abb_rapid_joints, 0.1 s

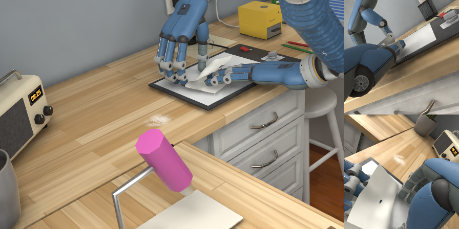R joints 125 22 6 92 -133 26 65, 732 -298 798, 0 0 -100, 57 82 0, 80, tips 26 22 198, 37 128 200, 7 128 200, -22 128 194. L joints 91 -10 45 109 9 76 -50, 537 -214 695, 35 -18 -92, -80 45 -40, 46, tips 93 -165 119, 47 -229 154, 8 -245 162, -31 -231 155. Torso joints 210. Camera 619 1021 1368, 13 -87 -47, -99 -8 -11
T_ROB_R: MoveAbsJ [124.6,22.3,5.6,91.8,-133.4,25.6,65.2], vmax, fine, tool0;
T_ROB_R: g_MoveTo 79.7;
T_ROB_R: Set_thumb [26.0,22.1,197.6];
T_ROB_R: Set_index [37.2,127.6,199.5];
T_ROB_R: Set_middle [6.6,127.9,199.6];
T_ROB_R: Set_ring [-21.9,128.1,194.0];
T_ROB_L: MoveAbsJ [91.4,-10.3,44.7,108.9,9.2,76.0,-49.9], vmax, fine, tool0;
T_ROB_L: g_MoveTo 45.8;
T_ROB_L: Set_thumb [92.7,-165.3,118.5];
T_ROB_L: Set_index [46.8,-229.2,154.2];
T_ROB_L: Set_middle [7.6,-244.7,162.2];
T_ROB_L: Set_ring [-30.7,-231.3,155.1];
Set_torso [209.8];

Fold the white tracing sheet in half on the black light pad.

T_ROB_R: MoveAbsJ [124.4,22.3,5.6,91.8,-133.4,25.5,65.2], vmax, fine, tool0;
T_ROB_R: g_MoveTo 79.8;
T_ROB_R: Set_thumb [26.1,21.8,197.6];
T_ROB_R: Set_index [37.2,128.2,199.5];
T_ROB_R: Set_middle [6.7,128.2,199.7];
T_ROB_R: Set_ring [-21.8,128.3,194.0];
T_ROB_L: MoveAbsJ [91.4,-10.3,44.7,108.5,9.1,75.7,-49.9], vmax, fine, tool0;
T_ROB_L: g_MoveTo 45.9;
T_ROB_L: Set_thumb [91.6,-165.3,118.0];
T_ROB_L: Set_index [46.8,-229.4,154.0];
T_ROB_L: Set_middle [7.3,-244.7,162.1];
T_ROB_L: Set_ring [-30.9,-230.7,155.7];
